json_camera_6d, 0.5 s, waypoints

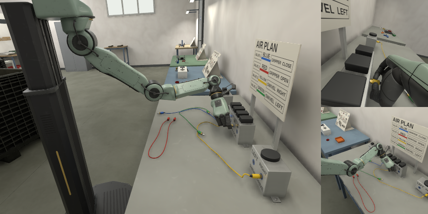R 368 107 990, 40 88 24, -31 38 -88, 0, tips 19 42 128, 25 68 131, 8 54 75, -14 52 67. Base. Camera 1343, -5 -92 -38
{"arm": {"position": [0.368, 0.107, 0.990], "rotation": [0.863, -0.279, -0.421, -0.305, 0.375, -0.875], "gripper": 0.000, "thumb": [0.019, 0.042, 0.128], "index": [0.025, 0.068, 0.131], "middle": [0.008, 0.054, 0.075], "ring": [-0.014, 0.052, 0.067]}, "base": [0.000, 0.000, 0.000]}

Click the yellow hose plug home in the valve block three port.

{"arm": {"position": [0.379, 0.107, 0.988], "rotation": [0.854, -0.272, -0.444, -0.328, 0.380, -0.865], "gripper": 0.000, "thumb": [0.026, 0.067, 0.113], "index": [0.030, 0.043, 0.114], "middle": [0.008, 0.054, 0.075], "ring": [-0.014, 0.052, 0.067]}, "base": [0.000, 0.000, 0.000]}
